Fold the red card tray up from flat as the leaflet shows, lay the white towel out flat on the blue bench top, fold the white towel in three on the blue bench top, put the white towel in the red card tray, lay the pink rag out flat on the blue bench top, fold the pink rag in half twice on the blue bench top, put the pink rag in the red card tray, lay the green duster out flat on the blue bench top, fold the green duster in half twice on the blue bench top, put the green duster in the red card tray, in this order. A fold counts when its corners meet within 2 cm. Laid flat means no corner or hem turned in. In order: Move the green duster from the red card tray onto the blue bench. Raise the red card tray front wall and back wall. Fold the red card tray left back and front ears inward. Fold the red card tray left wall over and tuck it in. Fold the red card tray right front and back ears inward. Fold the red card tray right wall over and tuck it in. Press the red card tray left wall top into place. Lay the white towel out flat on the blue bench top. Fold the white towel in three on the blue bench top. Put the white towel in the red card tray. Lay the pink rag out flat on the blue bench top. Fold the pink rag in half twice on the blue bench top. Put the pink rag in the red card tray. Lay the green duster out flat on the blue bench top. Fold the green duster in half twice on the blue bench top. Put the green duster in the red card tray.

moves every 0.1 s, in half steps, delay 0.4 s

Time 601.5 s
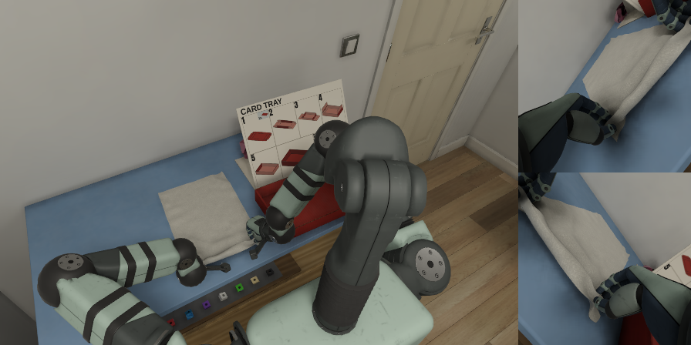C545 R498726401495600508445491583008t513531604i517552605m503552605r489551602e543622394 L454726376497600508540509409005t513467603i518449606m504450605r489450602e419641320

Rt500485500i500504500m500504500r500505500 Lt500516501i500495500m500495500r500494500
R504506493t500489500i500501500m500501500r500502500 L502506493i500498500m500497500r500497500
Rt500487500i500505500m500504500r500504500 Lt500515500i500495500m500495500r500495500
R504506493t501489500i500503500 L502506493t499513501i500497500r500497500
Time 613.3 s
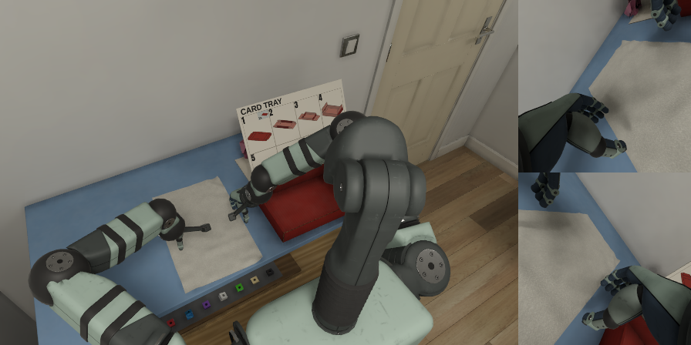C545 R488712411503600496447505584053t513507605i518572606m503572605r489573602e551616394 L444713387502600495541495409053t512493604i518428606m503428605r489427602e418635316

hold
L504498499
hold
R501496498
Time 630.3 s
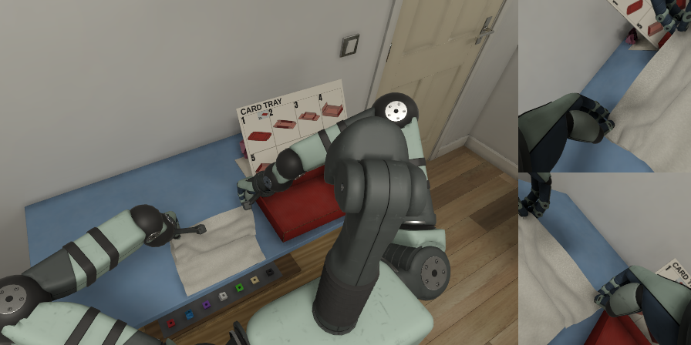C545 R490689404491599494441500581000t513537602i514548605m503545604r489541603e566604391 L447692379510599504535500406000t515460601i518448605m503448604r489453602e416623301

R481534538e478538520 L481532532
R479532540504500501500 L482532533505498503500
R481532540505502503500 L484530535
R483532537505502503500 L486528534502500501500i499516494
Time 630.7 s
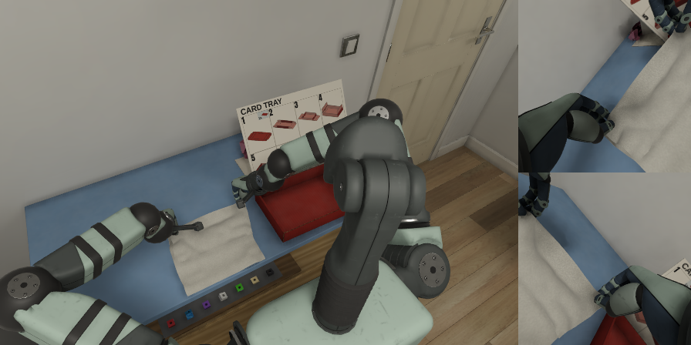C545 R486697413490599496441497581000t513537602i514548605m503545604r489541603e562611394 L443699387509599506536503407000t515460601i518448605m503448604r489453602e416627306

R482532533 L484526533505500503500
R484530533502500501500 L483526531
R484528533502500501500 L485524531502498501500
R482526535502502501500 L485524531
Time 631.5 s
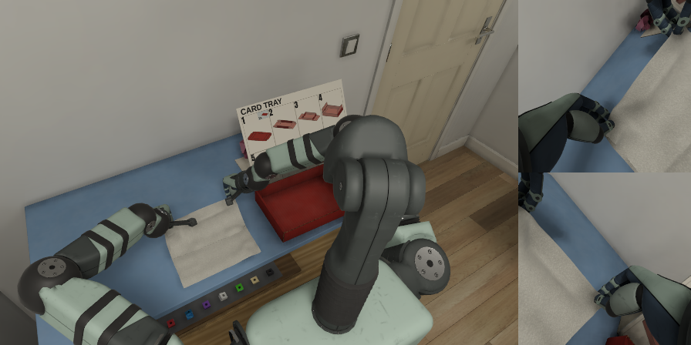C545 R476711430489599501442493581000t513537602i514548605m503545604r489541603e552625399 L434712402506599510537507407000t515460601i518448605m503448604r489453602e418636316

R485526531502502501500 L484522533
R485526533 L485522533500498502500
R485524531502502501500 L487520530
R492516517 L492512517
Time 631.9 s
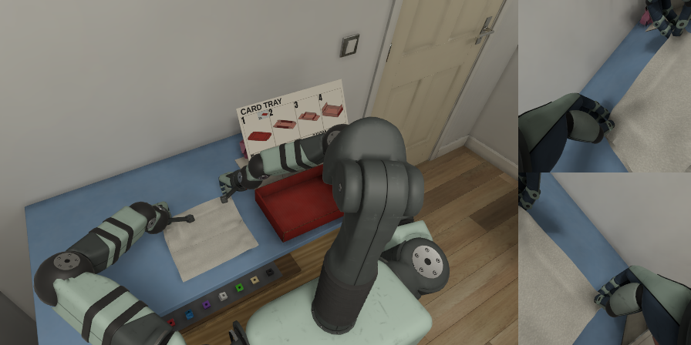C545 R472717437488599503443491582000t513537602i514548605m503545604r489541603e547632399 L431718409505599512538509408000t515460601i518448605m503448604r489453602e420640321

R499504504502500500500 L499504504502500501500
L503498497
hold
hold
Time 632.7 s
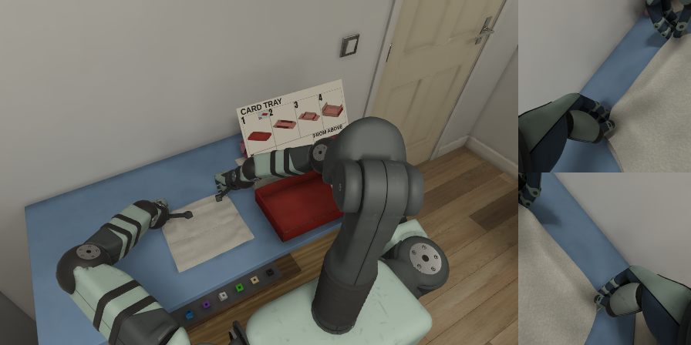C545 R468723444488599505444489582000t513537602i514548605m503545604r489541603e543638398 L427723417503599513538511408000t515460601i518448605m503448604r489453602e423644326

R509456485493500498500 L505466488493500498500
R510448481493500496500 L509458485493500496500
R511452479492500494500 L511460485491500496500
R509458479492500494500 L513464484491500496500
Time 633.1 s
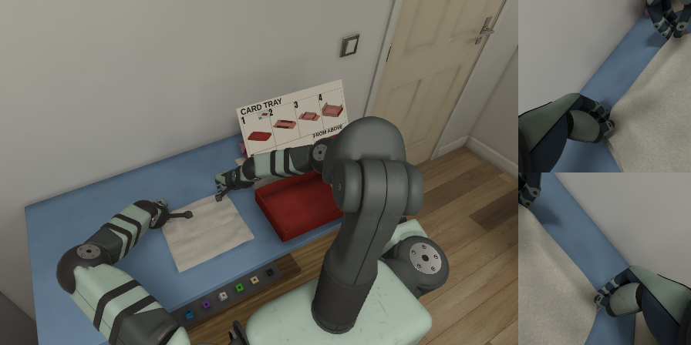C545 R469723444489599504444490582000t513537602i514548605m503545604r489541603e543637398 L427723417503599512538510408000t515460601i518448605m503448604r489453602e423643326

R509462479493500496500 L515468484493500498500
R513466476493500496500 L512470481493500498500e499488494
R514468474495500495500e512480499 L511470479493500498500
R516470473495500495500 L513474476493500498500
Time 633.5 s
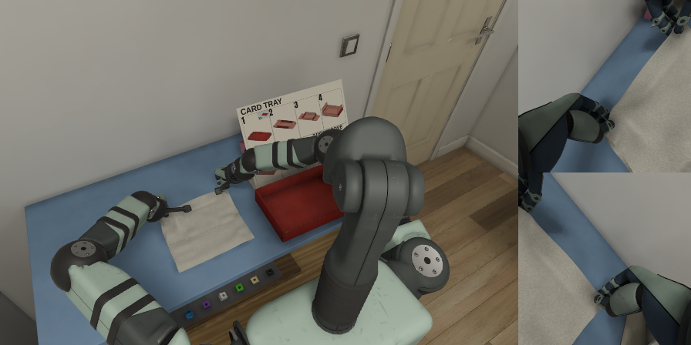C545 R470713440492600499444496582000t513537602i514548605m503545604r489541603e545629397 L429715414506600506538503408000t515460601i518448605m503448604r489453602e423637325

R516474475493500496500 L513476476491500496500
R516480475493500496500 L513480478491500496500
R516484475495500495500 L513486478493500498500
R518488473495500495500 L513488478493500498500
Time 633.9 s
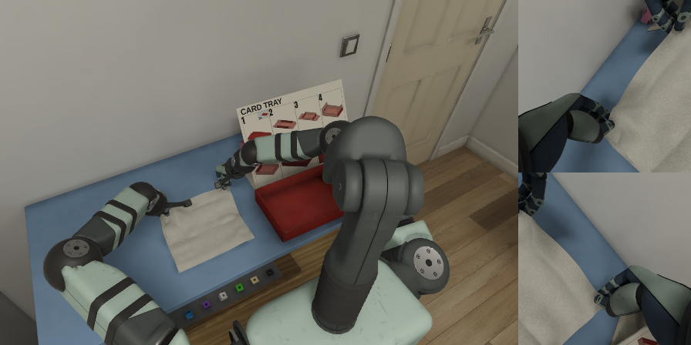C545 R473706435496600494443502582000t513537602i514548605m503545604r489541603e548623397 L431708409508600501539498408000t515460601i518448605m503448604r489453602e423633323

R517488469493500496500 L513490476493500498500
R517486469493500496500 L515490476493500498500
R515488469495500495500 L513488478493500498500
R510492481 L509492485
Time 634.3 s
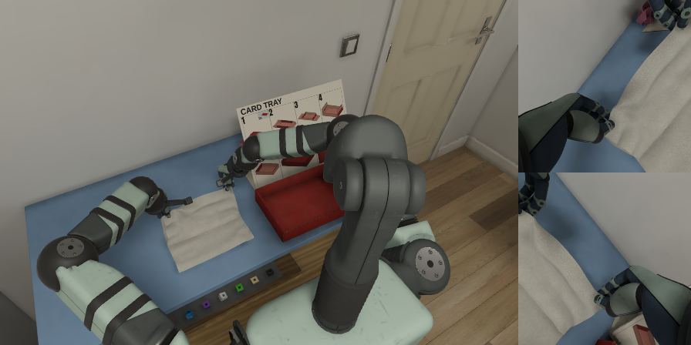C545 R476702430499599490444508582000t513537602i514548605m503545604r489541603e550619396 L434705404510599495539492408000t515460601i518448605m503448604r489453602e423630321

R504496493498500500500
hold
hold
hold
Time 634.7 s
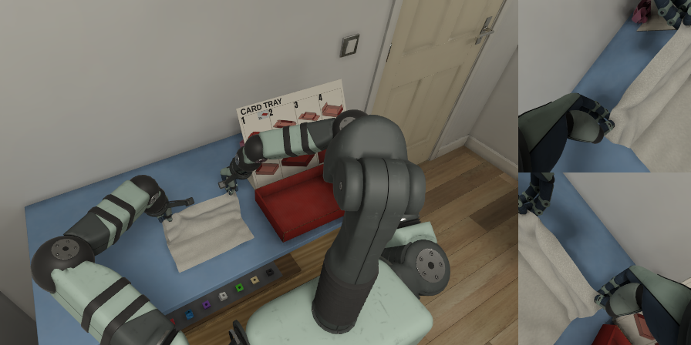C545 R479699423502599485444513582000t513537602i514548605m503545604r489541603e552616395 L436703400512599490538486409000t515460601i518448605m503448604r489453602e422628320

L503498497
hold
hold
hold
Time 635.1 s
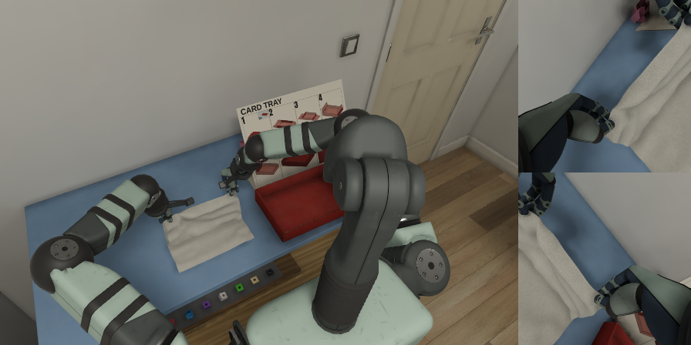C545 R479699423502599485444514582000t513537602i514548605m503545604r489541603e552616395 L436703400512599490538486409000t515460601i518448605m503448604r489453602e422628320

R506482492 L506482490502500500500
R513466484500498502500 L510464481502502500500
R516456480501498504500 L511456477504502499500
R514456480501498504500 L513456478503502497500
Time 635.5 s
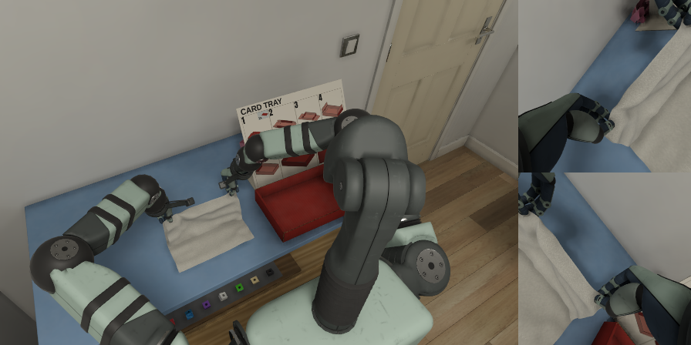C545 R479699423502599485444514582000t513537602i514548605m503545604r489541603e552616395 L436703400512599490538486409000t515460601i518448605m503448604r489453602e422628320

R512458481501498504500 L511458479501502498500e495490481
R512462481 L510460481502502500500
R512460481500498502500 L510460481502502500500
R511456479501498504500 L514460480502502500500
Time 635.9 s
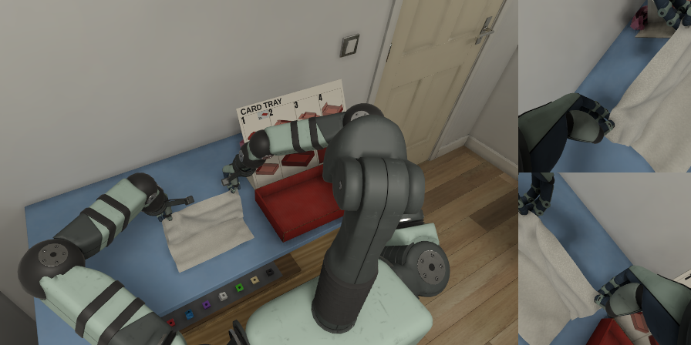C545 R481691420500599485443512581000t513537602i514548605m503545604r489541603e557610393 L438694396513599492537488408000t515460601i518448605m503448604r489453602e421623314

R513456478499498502500 L516458480502502500500
R517456477 L516454480
R517456477 L513454478
R515460476 L513458476
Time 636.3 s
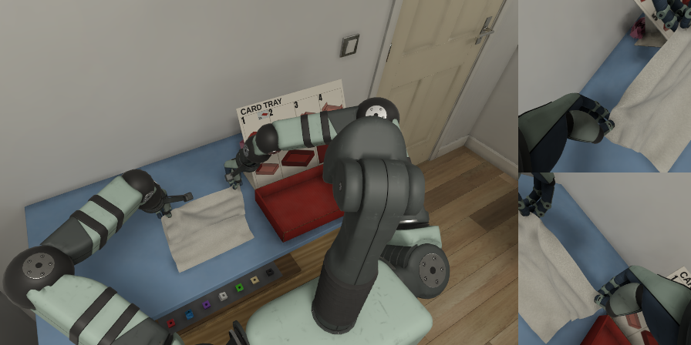C545 R483682416498599486441510580000t513537602i514548605m503545604r489541603e562605391 L440686392514599494535489407000t515460601i518448605m503448604r489453602e420620309

R515460476e516484490 L513458476
R514460474 L515456476
R514462474 L516460473
R516468473 L517468471
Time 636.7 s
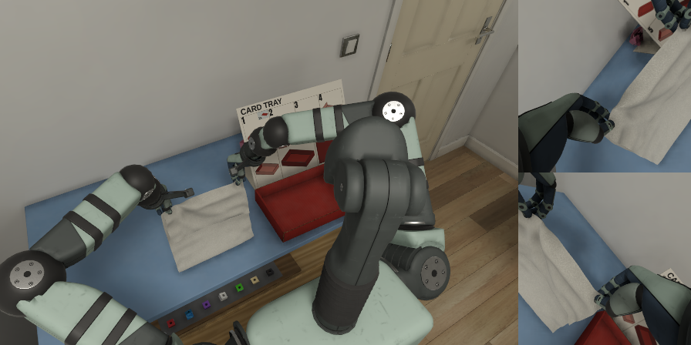C545 R486673411497599485441510580000t513537602i514548605m503545604r489541603e567600387 L443677387514599494535490407000t515460601i518448605m503448604r489453602e421615305

R519476468500500498500 L517478469496500499500
R520486464497500497500 L518484467495500497500
R521494462495500495500 L521492462493500498500
R523498461493500496500 L523498459493500498500e506488482
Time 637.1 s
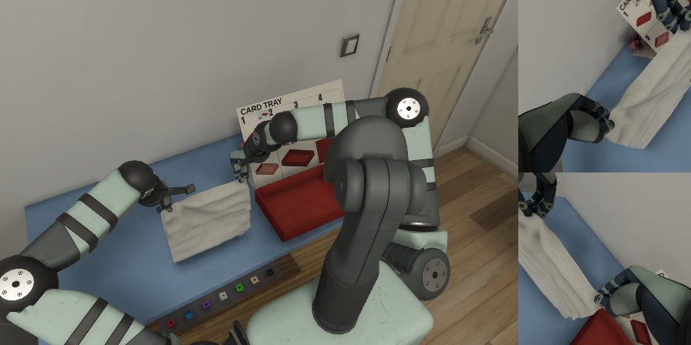C545 R489665406497599485441510580000t513537602i514548605m503545604r489541603e571596384 L446668381514599494535490407000t515460601i518448605m503448604r489453602e422611300

R525500461495500497500 L525500459493500498500
R525500459495500497500 L527500458493500498500
R524500457495500495500 L525500459493500498500
R524502455495500495500 L523500461493500498500e507484480
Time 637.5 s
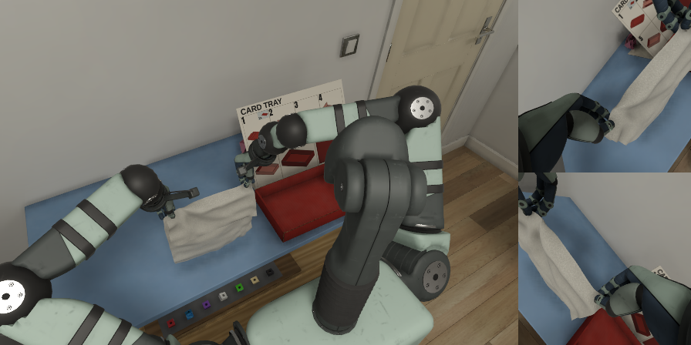C545 R493663397500598482441515580000t513537602i514548605m503545604r489541603e574594381 L450667374516598490535485407000t515460601i518448605m503448604r489453602e422609296

R524500455495500495500 L525500459
R523500459495500497500 L522500457496500499500
R515500476 L514498474496500499500
R506500492498500499500 L506498490
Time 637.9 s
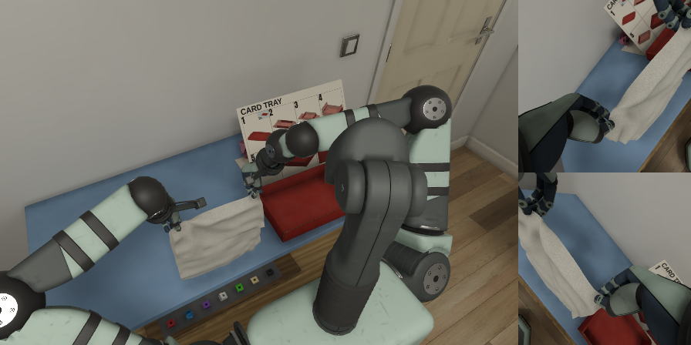C545 R498664388503598478442519579000t513538602i514548605m503545604r489541603e577592379 L455667365518597485535480408000t515460601i518448605m503448604r489453602e423607292

hold
hold
hold
hold
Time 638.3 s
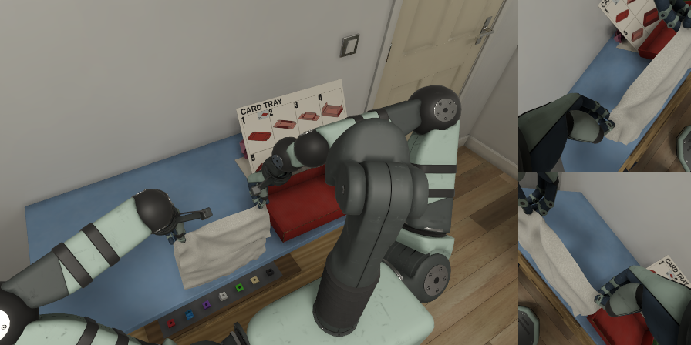C545 R502664382505597476442522579000t513538602i514548605m503545604r489541603e579591378 L458667359518597483535478409000t515460601i518448605m503448604r489453602e424606289

hold
R501498498 L503496497
hold
hold
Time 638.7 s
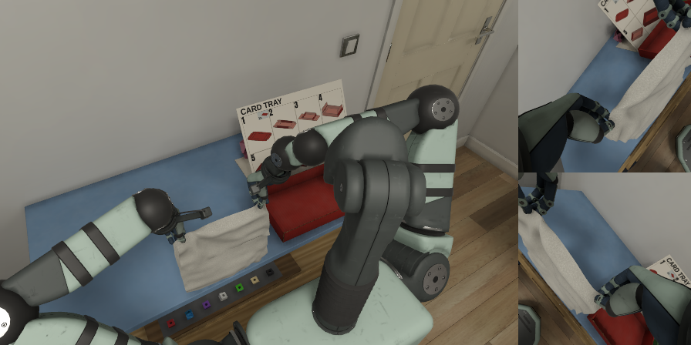C545 R501664383505597476442523578000t513538602i514548605m503545604r489541603e579591378 L458667359518597483535477409000t515460601i518448605m503448604r489453602e423606289

hold
hold
hold
hold
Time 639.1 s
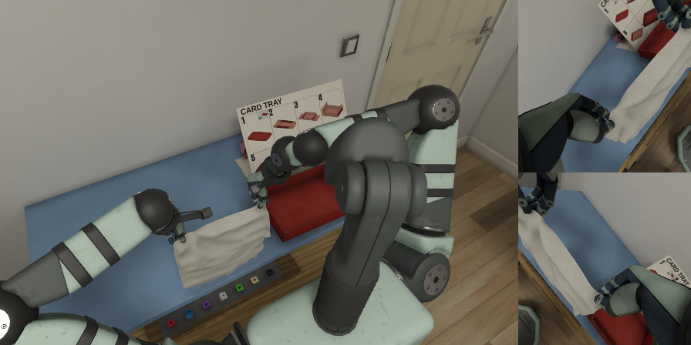C545 R501664383505597476442523578000t513538602i514548605m503545604r489541603e579591378 L458667359518597483535477409000t515460601i518448605m503448604r489453602e424606288

hold
hold
hold
hold
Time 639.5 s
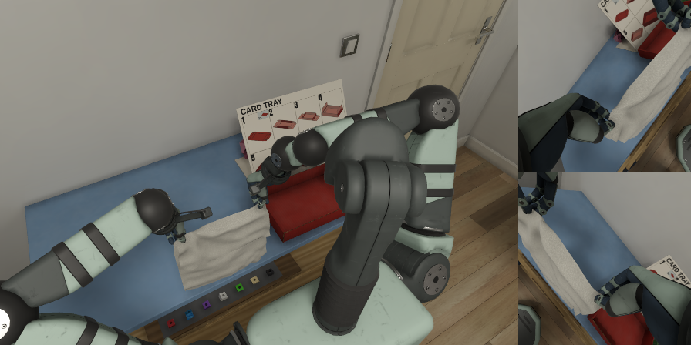C545 R501664383505597476442523578000t513538602i514548605m503545604r489541603e579591378 L458667359518597483535477409000t515460601i518448605m503448604r489453602e424606288

hold
hold
hold
hold
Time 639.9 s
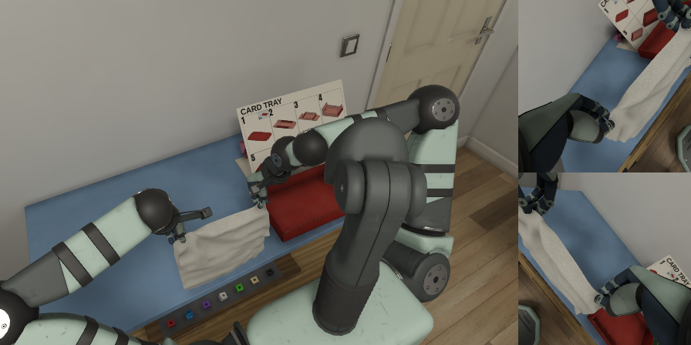C545 R501664383505597476442523578000t513538602i514548605m503545604r489541603e579591378 L458667359518597483535477409000t515460601i518448605m503448604r489453602e424606288

hold
R509502485495500497500 L511504485493500498500
R515506471490500492500e498504509 L520510472486500495500
R520508466487500491500 L521512468486500493500
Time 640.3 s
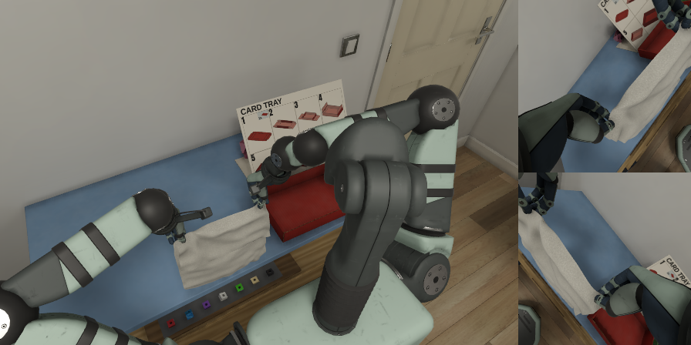C545 R501664383505597476442523578000t513538602i514548605m503545604r489541603e579591378 L458667359518597483535477409000t515460601i518448605m503448604r489453602e424606288

R520508466485500491500 L520512466484500494500
R517512471485500489500 L517514469484500494500
R516516475487500491500 L515516476486500495500m501507498
R512524481492500494500 L513522484491500496500
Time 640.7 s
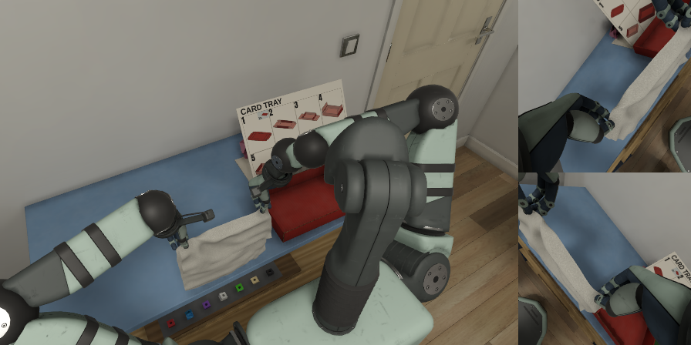C545 R504665378509595470444530577000t513538602i514548605m503545604r489541603e579592379 L461669354521595476534470411000t515460601i518448605m503448604r489453602e424605289

R507528488 L510526491
R507534494 L505532495t501482491m501507497
R505538497 L503538495r500501500
R501540498 L503540495m500508497
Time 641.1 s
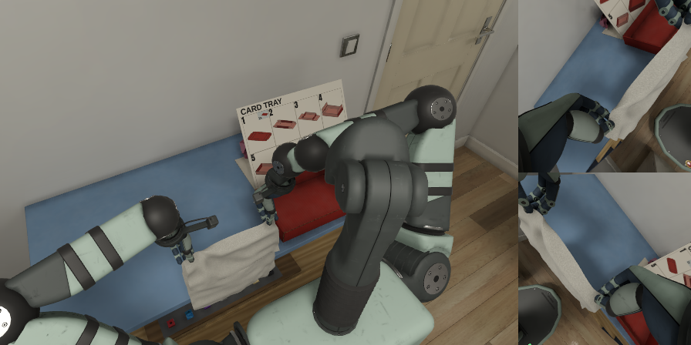C545 R507669372515591461446541574000t513538602i514548605m503545604r489541603e578593380 L464672349525591466532460414000t515460601i518448605m503449605r489453602e424606290

R498540499 L503540495t501482490i499517493m500508497
R500538498 L501538498
R501538498 L500538500
R500534502 L499534502
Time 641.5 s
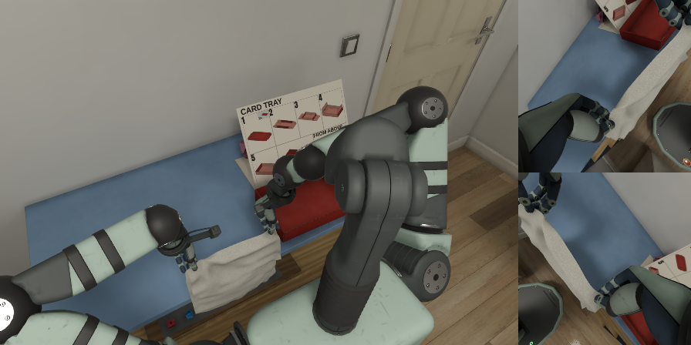C545 R508677372516591461446541574000t513538602i514548605m503545604r489541603e575595383 L465681348525591466532459415000t515460602i518448606m503449605r489454602e422608292

R500530506502500501500 L498528507e492520517
R497522511505500505500 L495520512505500503500
R495512514508500508500 L491512515512500505500
R492504518510500508500 L490504517514500505500
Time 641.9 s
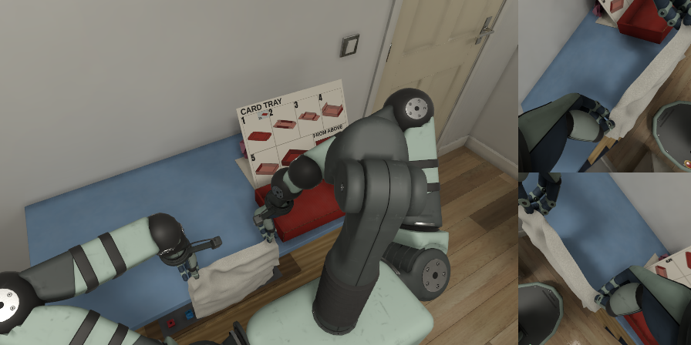C545 R507686372516591461446541574000t513538602i514548605m503545604r489541603e572598386 L464689348525591466532459415000t515460602i519448606m503448605r489454602e420611295

R489500523512500507500 L491500521514500505500
R488498526513500509500e498508507 L489500521514500505500
R486496528513500509500 L489500521514500505500t501481490
R486498526510500508500 L489500523514500505500
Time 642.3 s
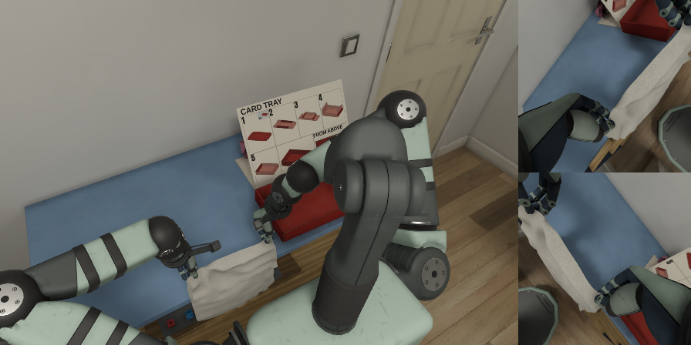C545 R505689375512593466444534576000t513538602i514548605m503545604r489541603e570600387 L462692352523593472533466412000t515460602i519448606m503448605r489454602e419614296

R487500524510500508500 L488500526512500505500
R486504526510500508500 L485500529512500505500m501509496r500501500
R484504533510500506500 L484502533509500504500
R483504537508500506500 L482504535509500504500
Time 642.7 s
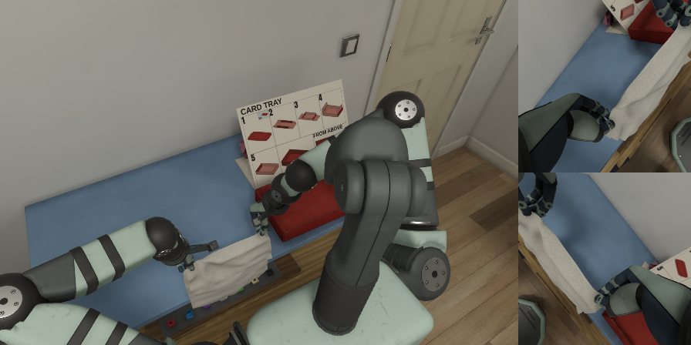C545 R502689382506596474443524578000t513538602i514548605m503545604r489541603e570601388 L459693357519596482534476409000t515460602i519448606m503448605r489454602e418615296

R481504538508500506500 L480504536509500504500
R481506538508500506500 L480502536509500504500
R480504536508500506500 L482500535509500504500e495516512
R483504537508500506500 L484498535509500504500
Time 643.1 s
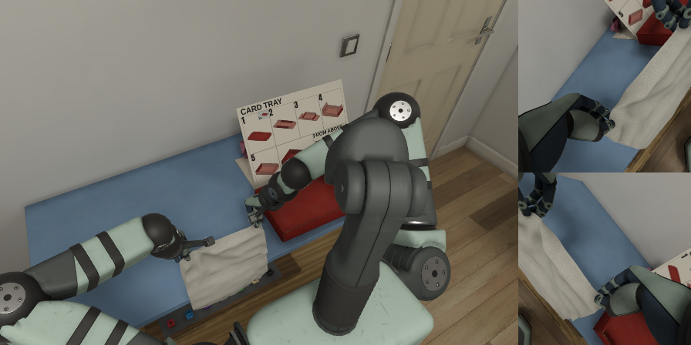C545 R498690389501598481441516579000t513538602i514548605m503545604r489541603e569602389 L455694365516598489535484408000t515459602i519448606m504448605r489455602e418617298

R485504539508500506500 L484500533509500504500
R483506539508500506500 L484506535509500504500
R483510537508500506500 L482510535509500502500
R482514535505500505500e488526517 L482514535509500502500
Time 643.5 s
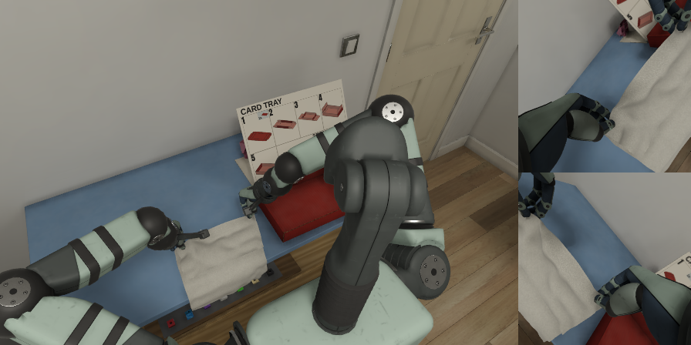C545 R493691398497599487441509580000t513538602i514548605m503545604r489541603e567605391 L450694373514599495535491407000t515459602i519448606m504448605r489455602e417620300

R482518535505500503500 L482516533507500502500
R482524535505500505500 L484518533505500503500
R482528533505500505500 L484520535507498502500
R482526533505500503500 L484520535507498502500
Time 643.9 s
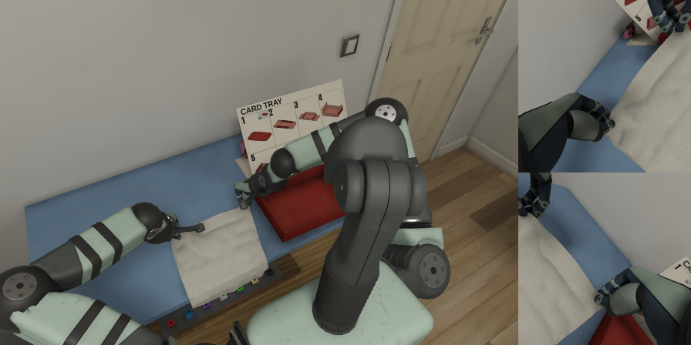C545 R488694407493599491441503580000t513538602i514548605m503545604r489541603e565609394 L446696382512599501535497406000t515459602i519448606m504448605r489455602e417622303

R482524533505500503500 L484520533507500502500
R482522533505500505500 L483522531
R482522533505500505500 L481524532505500503500
R482524535505500503500 L483524531507500502500e501528518
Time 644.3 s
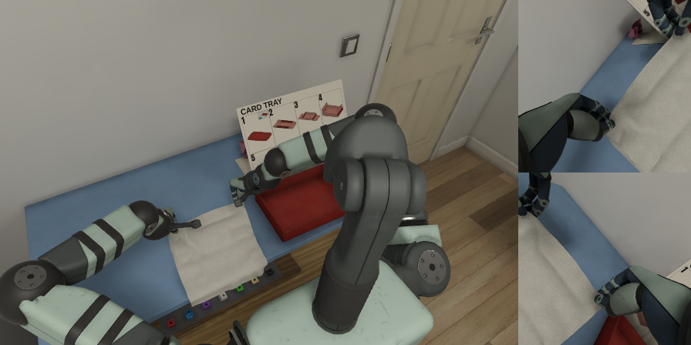C545 R484700415491599495440499580000t513538602i514548605m503545604r489541603e562615397 L442701390510599505536501407000t515459602i519448606m504448605r489455602e417625308

R484524535505500503500 L485524529507500502500
R485526531503500503500 L486522526
R486528528503500503500 L488522526502500501500
R488528526 L490524525
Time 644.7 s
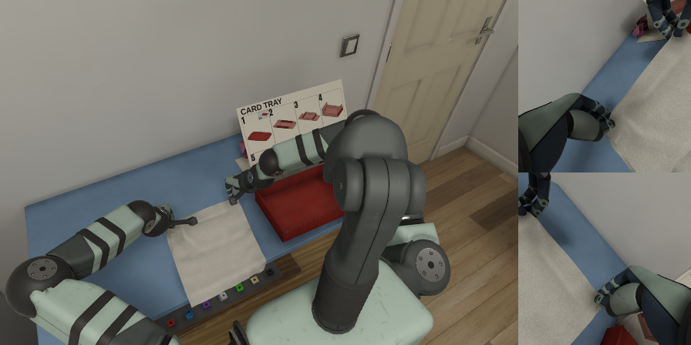C545 R479705423489599498441494580000t513538602i514548605m503545604r489541603e558620399 L437707397508599509535506407000t515459602i519448606m504448605r489455602e417630311

R487526524 L489526523502500501500
R485526524502500501500 L489524521
R485526522 L488524519502500501500
R489528523 L491524521
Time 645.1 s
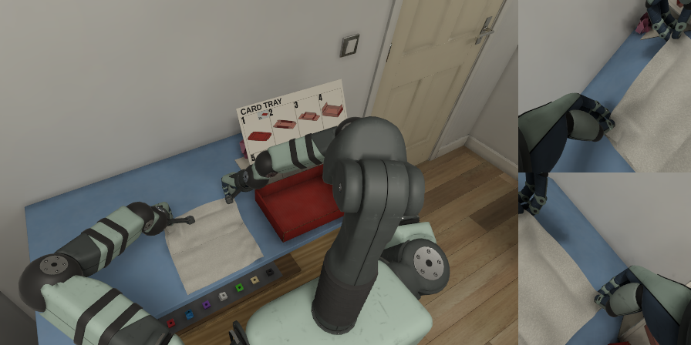C545 R476711430487599500441492580000t513538602i514548605m503545604r489541603e555626400 L434712404508599511535507407000t516459602i519448606m504448605r489455602e418634316

R491528523501500504500 L491526521504500501500
R492526525503500503500 L491524521
R491524523 L490522519
R493516512 L495512512
